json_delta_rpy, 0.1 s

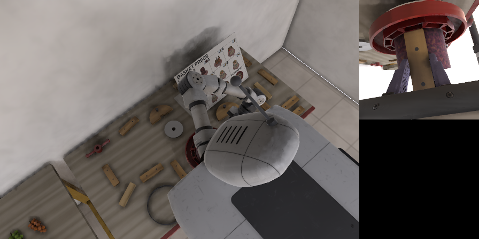R 421 -232 859, -1 81 -59, -100 -1 0, 35. Base. Camera 71 218 2147, 38 -22 -90, -62 -78 -8

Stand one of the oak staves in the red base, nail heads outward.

{"arm": {"position": {"x": 0.4, "y": 3.1, "z": -0.9}, "grip": 0.27}}
